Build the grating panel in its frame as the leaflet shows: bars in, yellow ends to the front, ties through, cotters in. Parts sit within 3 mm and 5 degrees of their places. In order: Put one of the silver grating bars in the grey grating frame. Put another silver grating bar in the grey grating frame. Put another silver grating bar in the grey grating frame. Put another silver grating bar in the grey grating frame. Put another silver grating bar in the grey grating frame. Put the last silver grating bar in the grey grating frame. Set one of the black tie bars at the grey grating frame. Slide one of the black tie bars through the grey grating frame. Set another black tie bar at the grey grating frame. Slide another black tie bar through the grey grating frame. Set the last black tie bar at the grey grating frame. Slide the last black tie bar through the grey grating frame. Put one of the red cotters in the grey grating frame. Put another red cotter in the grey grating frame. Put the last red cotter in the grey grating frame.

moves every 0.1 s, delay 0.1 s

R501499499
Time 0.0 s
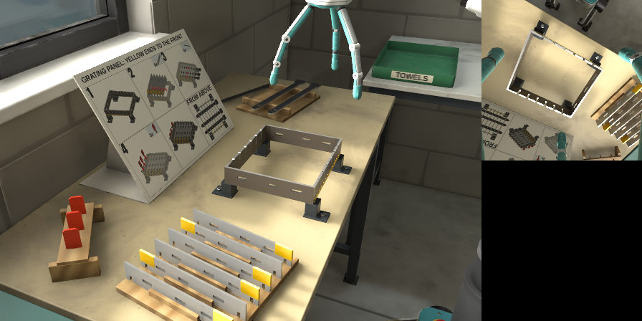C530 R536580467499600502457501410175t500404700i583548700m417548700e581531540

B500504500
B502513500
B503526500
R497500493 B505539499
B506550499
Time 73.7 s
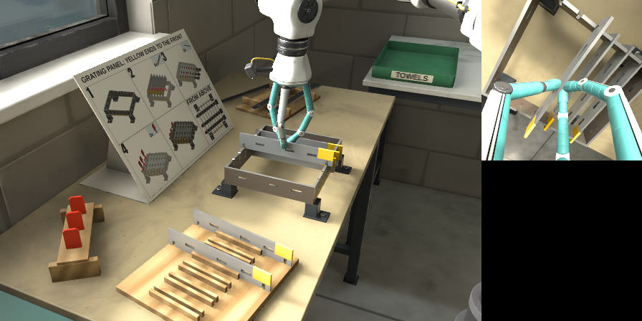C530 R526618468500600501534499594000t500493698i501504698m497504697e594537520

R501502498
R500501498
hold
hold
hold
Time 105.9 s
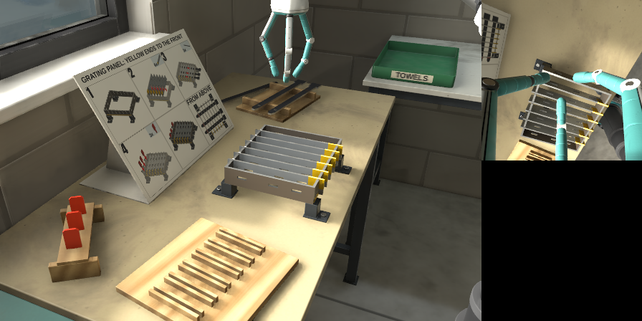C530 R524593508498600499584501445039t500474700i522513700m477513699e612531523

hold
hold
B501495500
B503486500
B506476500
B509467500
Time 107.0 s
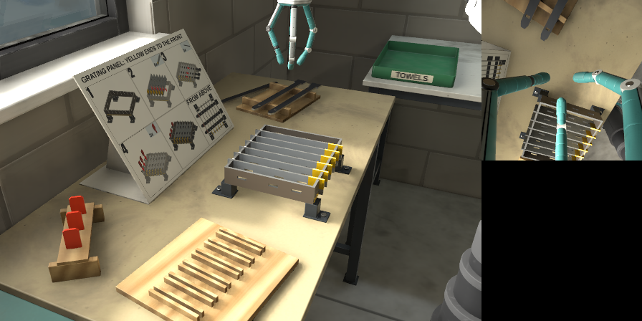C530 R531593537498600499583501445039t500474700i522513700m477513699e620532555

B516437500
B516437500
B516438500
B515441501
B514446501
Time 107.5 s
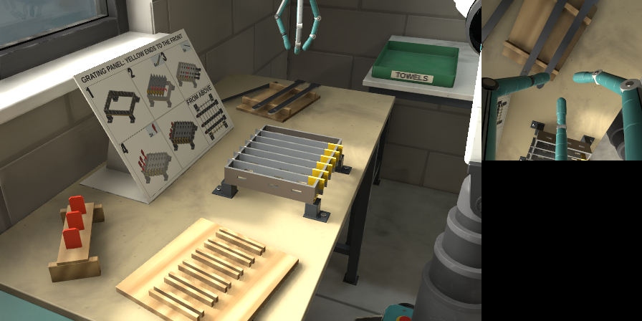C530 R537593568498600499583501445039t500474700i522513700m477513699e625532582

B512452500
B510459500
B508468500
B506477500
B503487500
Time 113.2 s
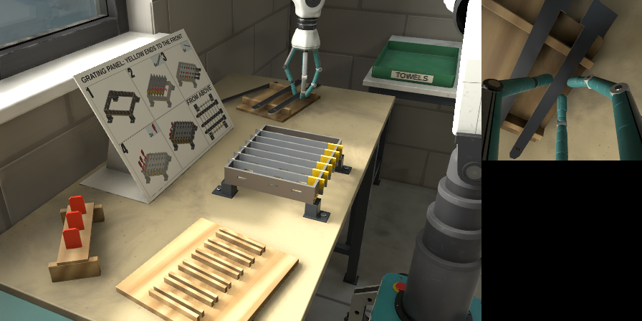C530 R545634582498600498582500443024t500479700i511509701m483510700e630546611

hold
Ri493493498
Rt500509497i490491494m508495497
Rt500522492i476483486m524486490
Rt500533486i465475477m535479482
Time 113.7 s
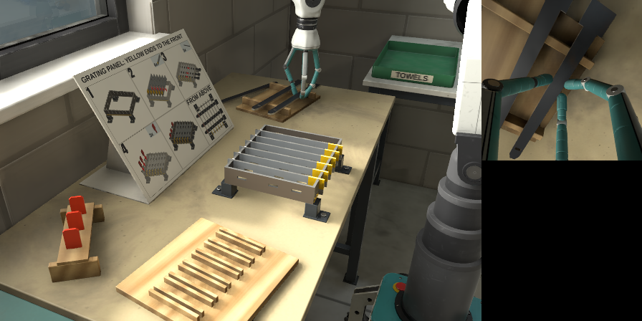C530 R545634582498600498582501443017t500479700i504507700m487508698e630546611

Rt500534486i465474476m532479482
Rm529480484
Ri467473477
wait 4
R501497498
hold
hold
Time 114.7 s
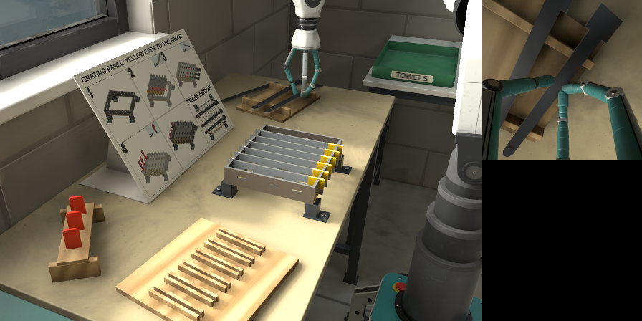C530 R545634582498600498583500444012t500481698i499508698m493507696e630546611

hold
R500497499
R500495499
R500492498
R500490498
R500489498
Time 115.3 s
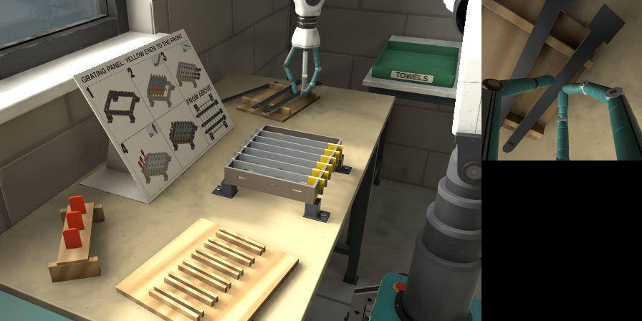C530 R545633582498600498583500443012t500481698i499508698m492507696e630546611

R501487498
R501488498
R500489499i469473478m530480483
R500492499
R500493499
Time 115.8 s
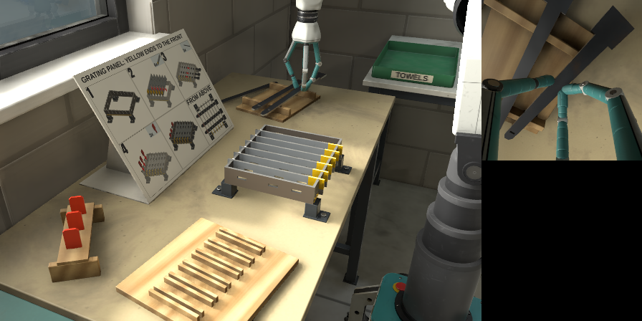C530 R545629582498600498582501443012t500481698i498508698m492507696e630545611

hold
hold
Ri470472478
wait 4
R501499499
R501501499
R501504499
R500506498i471471478
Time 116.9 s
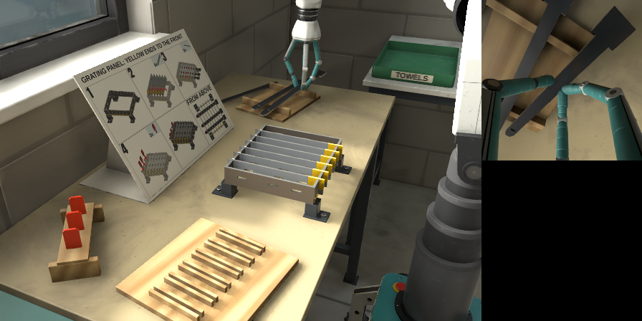C530 R545628582498600498582500443012t500481698i498508698m492506696e631545611

R500507498501500500500
R500508498
R500507498
R500506498i469474478m531481483
R500504499
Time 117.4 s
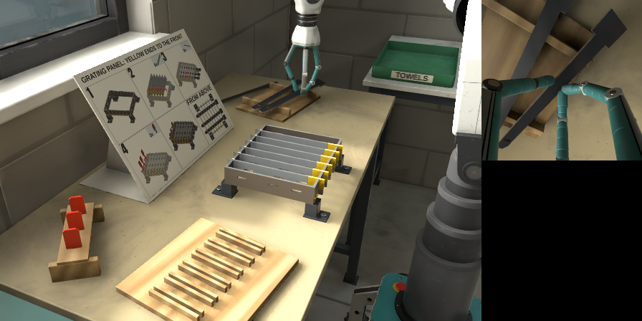C530 R545632582498600499583501444012t500482698i498508698m491507697e630546611

R501503499e500499500
hold
R501502499t500522492i476480484m524484487
Rt500508498i492493496m509494497
Rt500499500i501500500m500500501
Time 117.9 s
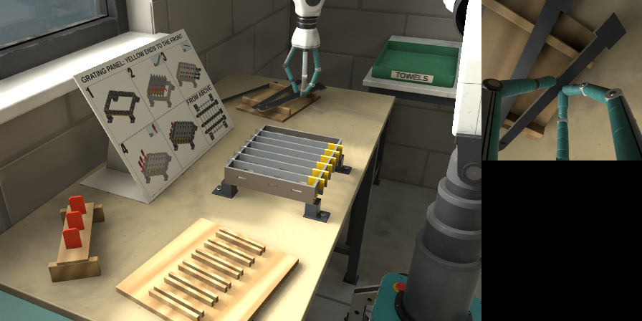C530 R545633582498600499583501444012t500484697i497509698m491508697e630546611

Rt500499500i501501500m499501500
Rt500499500i502501500m499501500
Rt500499500i502501500m499501500
Rt500495500i508501500m496503500
Rt500489501i519504501m492504501
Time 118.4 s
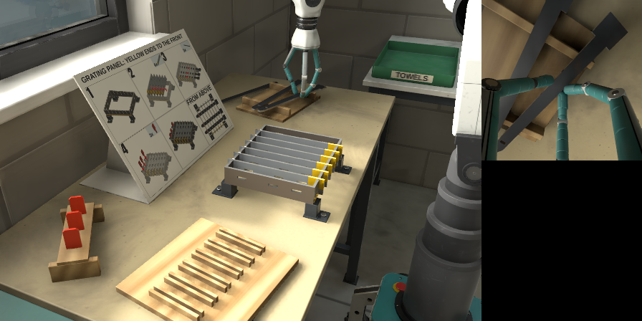C530 R545634582498600499582501443018t500480698i500511698m488509698e630546611

Rt500488501i525506501m491504501
Rt500495501i523504500m494502501
Rt500501501i511500500m497501501
Rt500504501i499498501m498500501
Rt500504501i495497501
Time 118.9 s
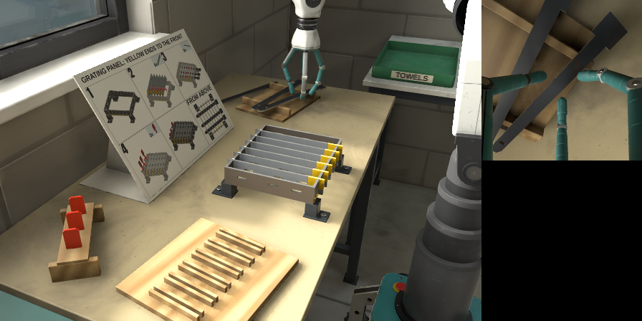C530 R545634582498600499582501443046t500469699i528516699m478513699e630546611

Rt500503500i495496500
Ri496496500
Ri497497500
hold
hold
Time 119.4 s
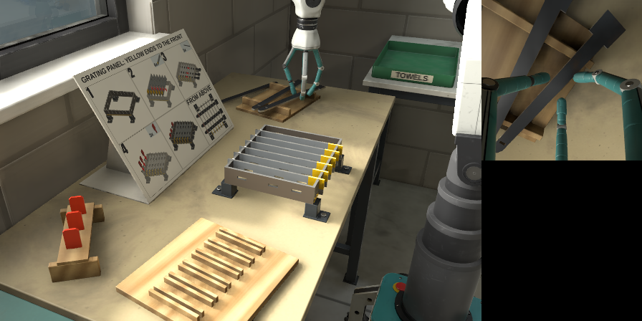C530 R545634582498600499582501443039t500474699i522513700m477513699e630546611

R499498498500502500500
R498498497500504500500t500501500i498498499m501499500
R496499496500507500500i499499499
R494499495501509500500i499499500m501500500
R494499494501510500500t500501500m501500500
R494498494500509500500
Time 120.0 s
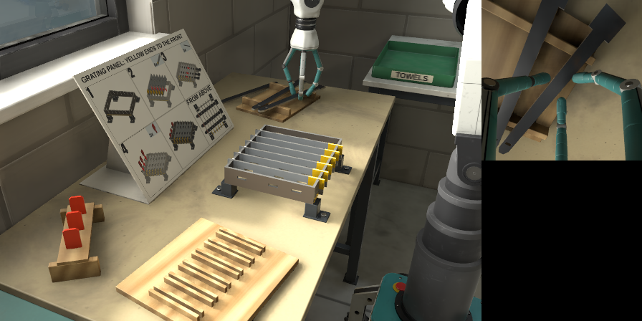C530 R543634581498600499578501438037t500475699i521512699m478512699e628546611

R496498495500508500500
R497499496500506500500
Ri500501500
hold
hold
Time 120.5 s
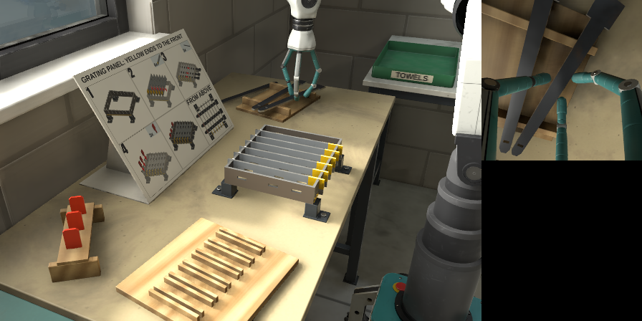C530 R541634580498600499571501429036t500475699i521512700m479512699e625546611

Rt500503500i497498500m502499500
Rt500505500i495497500m504498500
Rt500505500m504498500
Rt500505500i495497500m504498500
R500498499t500500499i495496500m504497500
Rt500499500i495496500m500499500
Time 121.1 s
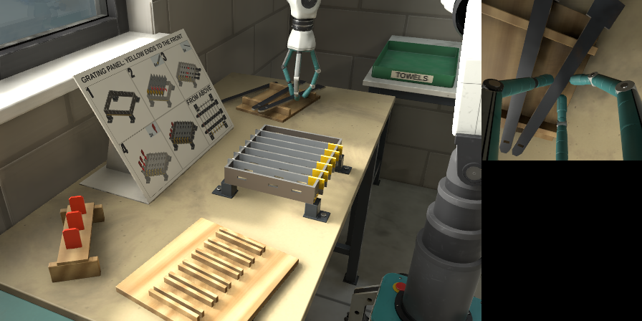C530 R541634580498600499571501429026t500480700i516510700m483511700e626546611

Ri494495499
Rt500501500i498497499m502498500
Rt500508497i493495496m509495497
Rt500513496i487491494m515491495
Rt500515495i485489493m515490494
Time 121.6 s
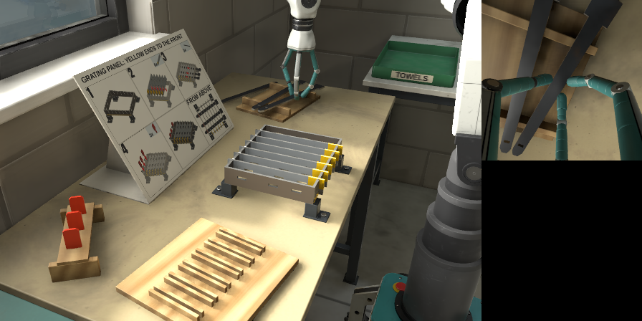C530 R541634580498600499571501429022t500479699i511508700m486509699e625546611

Rt500515495i490489495m509490496
Rt500514496i489490495m509491496
hold
Ri490490495
hold
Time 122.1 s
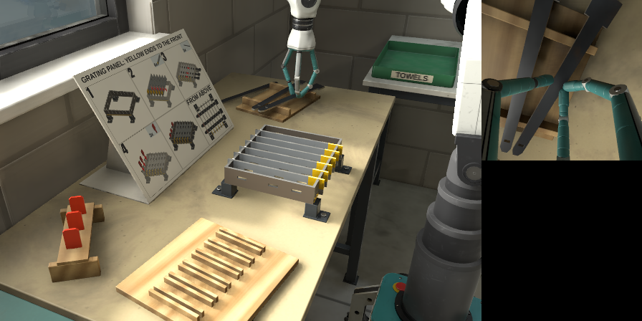C530 R541634580498600499571501429012t500480699i504507697m494507697e625546611

hold
Rt500507498i495495498m504496498
Rt500501500i500500501m500500501
Rt500499500i501500500m499500500
Rt500499500i502501500m498501500
Rt500498500m498501500
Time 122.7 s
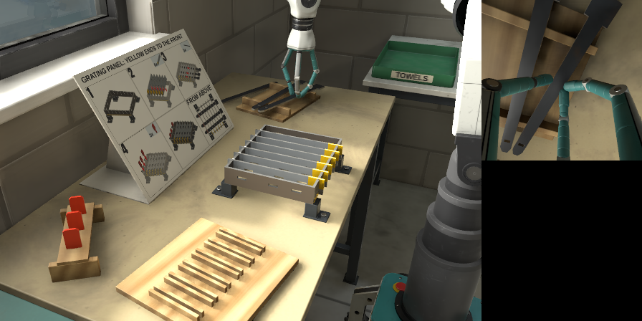C530 R541634580498600499571501429015t500478699i505508697m493508697e625546611

Rt500498500i502501500m497501500
Ri502501500
Rt500500499i502501500
Rt500505500i506498502m496498502
Rt500501500i506498502m495499502
Rt500506498i494493498m506494498
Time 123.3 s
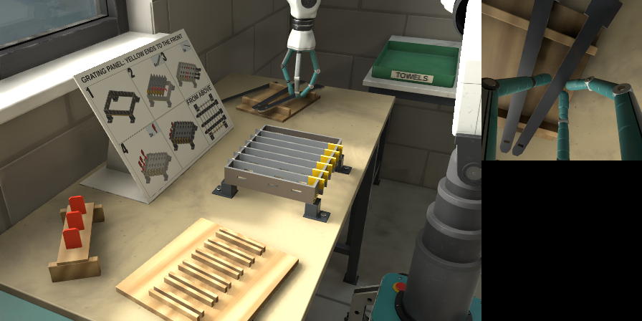C530 R541634580498600499571501429020t500477699i509509698m489509698e625546611

Rt500518493i477485489m523486489
Rt500530489i464478480m535479481
Rt500530489i470479482m529480483
Rt500525490
hold
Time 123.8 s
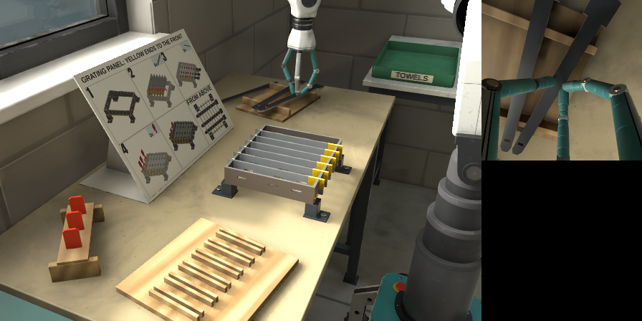C530 R541634580498600499571501429007t500484696i503506696m496506696e626546611

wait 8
Rt500522492i475482485m524483486
Rt500510498i491491495m509492496
Rt500497502i511502502m490502502
Rt500492503i518506503m483506504
Rt500490503i517507503
Rt500489503i510505502m491505502
Rt500489504i503502501
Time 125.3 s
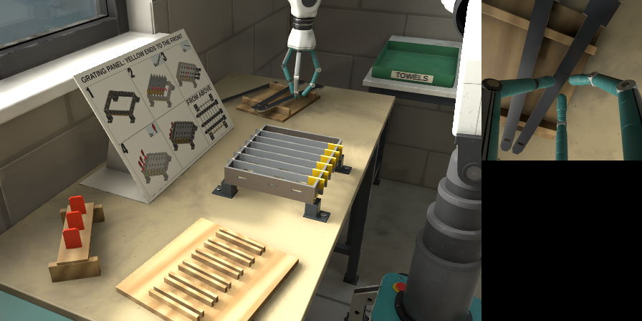C530 R541633580498600500571501429031t500480698i520512699m480511699e626546611

Rt500496501
Rt500502500i499500500
R500499497t500504499
R498500497
R497500496500499500500
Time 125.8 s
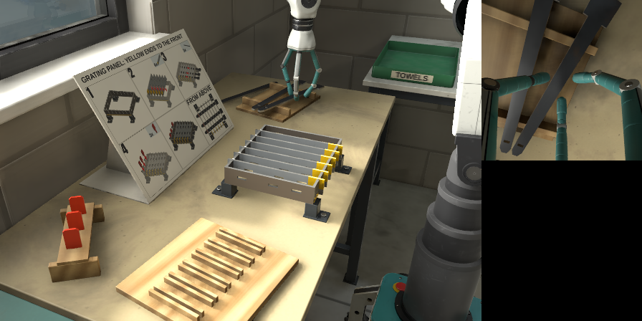C530 R541634580498600499571501429037t500474700i521513700m479512700e625546611

R496500496
R496500495500499500500
R497500496500499500500
R497500496
hold
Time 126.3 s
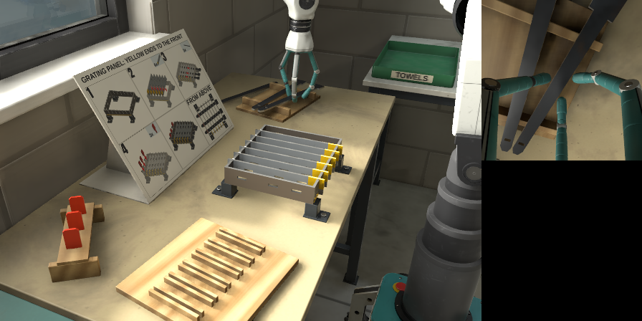C530 R539635578498600499571501430036t500475700i521513700m479512700e623546611

hold
hold
hold
Rt500506500i495497500m504497500
hold
Rt500506500i496497500m504498500
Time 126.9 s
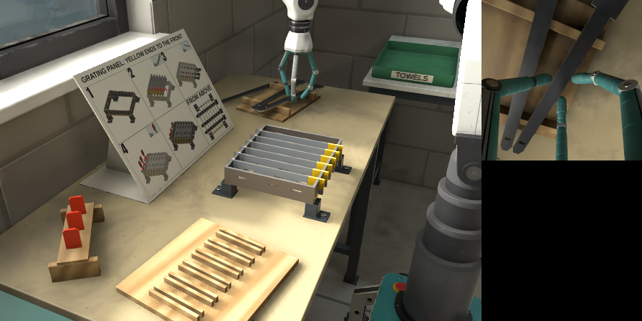C530 R539635578498600499572501430029t500479700i517510700m481510700e623546611

Rt500500499i495497500m505498500
Rm505497500
Ri495496500m500499500
Ri495496499
Rt500500501i494496499
Ri494496499
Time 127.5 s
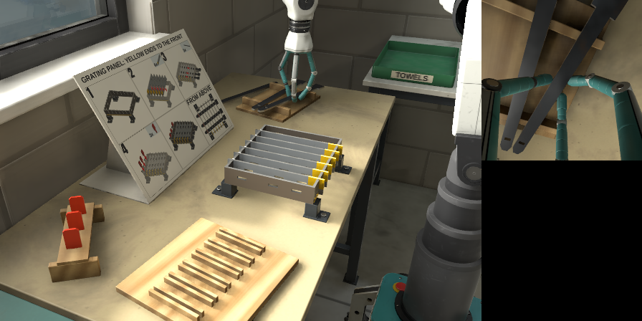C530 R539635578498600499572501430024t500478699i513508700m484509700e623546611

hold
Rt500501499i495495499
Ri495495499
Ri495495499
Ri495495500
Rt500504499i495495498m505498499
Rt500512497i486490493m515492495
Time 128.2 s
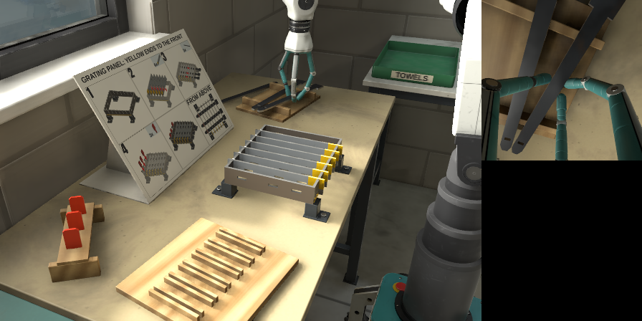C530 R539635578498600499572501430022t500476700i507506701m483509700e623546611

Rt500520493i478485487m523487490
Rt500522492i477483486m520487490
Rt500523492i479482488m517488492
Ri480481488m516487492
hold
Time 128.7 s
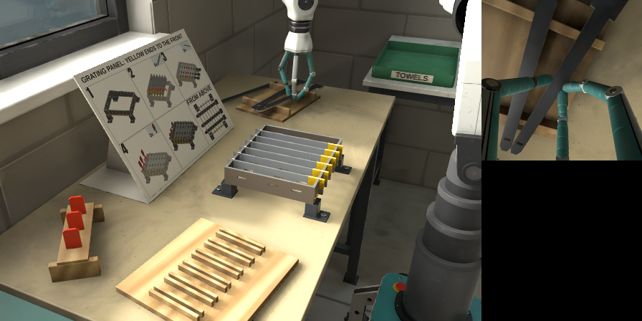C530 R539635578498600499572501430011t500479699i501506698m493506697e623546611

hold
R500496499
R500495499i481480488
R500492499
R501491498500500501500
R501489498t500522493i481479488m515486492
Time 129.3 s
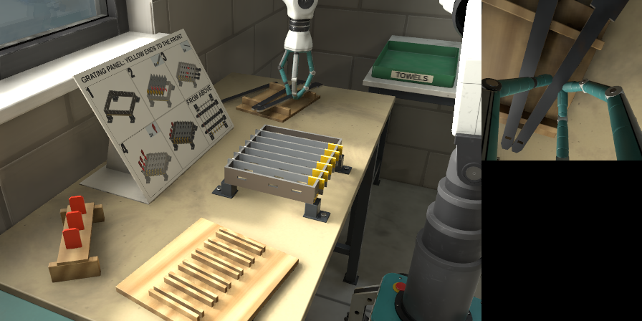C530 R539634578498600499572501430011t500479699i501506698m493506697e623546611

R501488498
R500489498
R500490499i482479489
R501492499
R501493499i484478489
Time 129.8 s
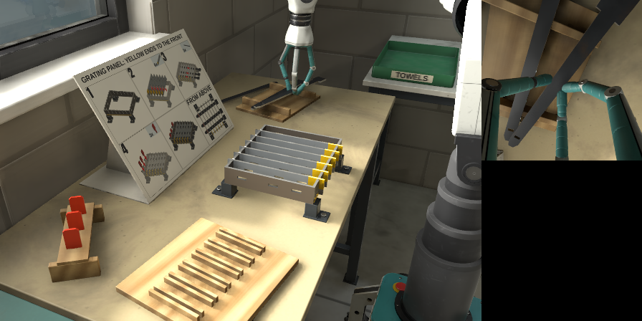C530 R539630578498600499572501430011t500478699i500505698m492505697e624545611

hold
hold
hold
Ri485478489m516488493
hold
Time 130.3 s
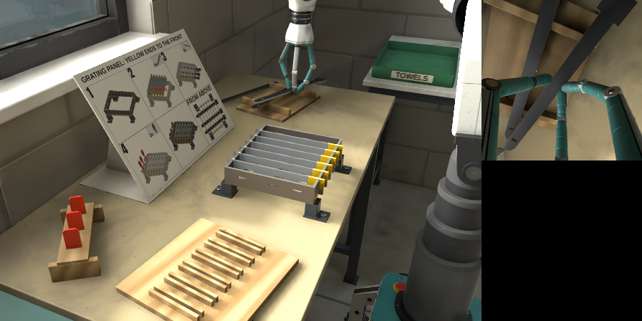C530 R539629578498600499572501430011t500478699i500505698m492504697e624544611

Ri486477489
hold
hold
R501498496500498500500
R501497494500497500500
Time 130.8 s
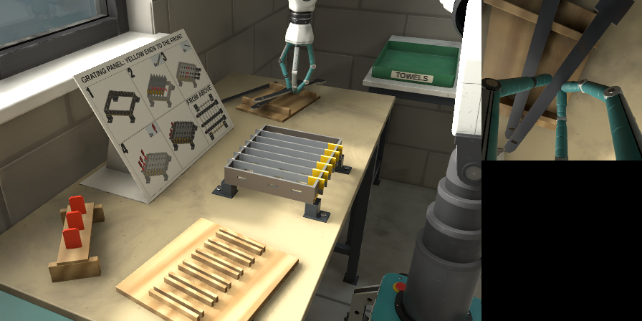C530 R539629578498600499572501430011t500478699i500504698m492504697e624544611

R502496491500495500500t500524492i487476489m514488493
R503495489500494500500
R504495487499493500500
R504495486499492500500
R505495485499491500500
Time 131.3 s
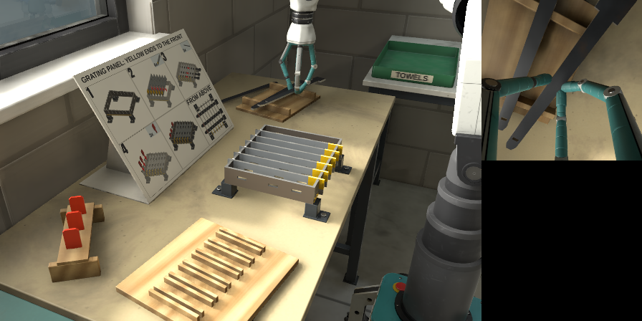C530 R540628574498600498578500437011t500477699i500504698m492504697e624544611

R505495484500491501500
R504495483499491501500e501497500
R504495482499491500500i488475489m513489494
R503496480499491500500
R503497478499491500500
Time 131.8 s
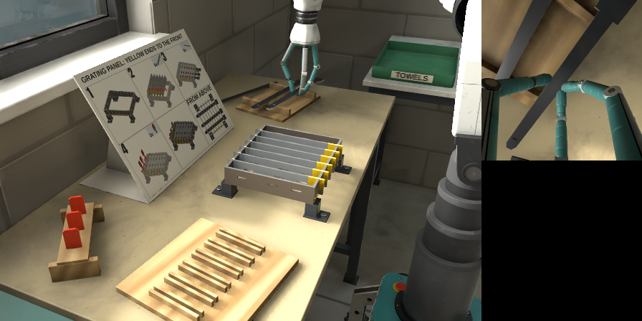C530 R542627567498600496586500448011t500477699i501504698m492504697e623543610

R502498477499492500500
R501499477499493500500
R500501476499494500500
R500501476500494501500
R501501476500495501500
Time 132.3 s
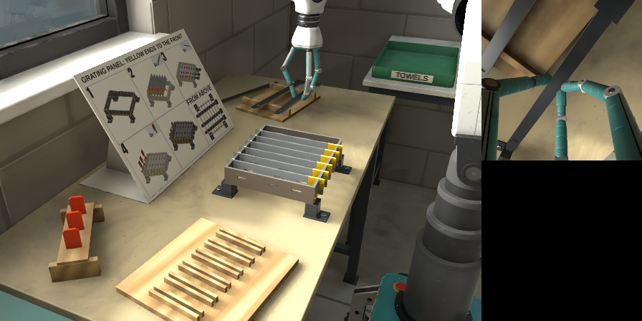C530 R543627557498600495591499458011t500477699i501504698m492504697e619543610

R500501476499495501500
R500501476499496500500
R499500477499496500500
R499500479499496500500
R500500481499496501500
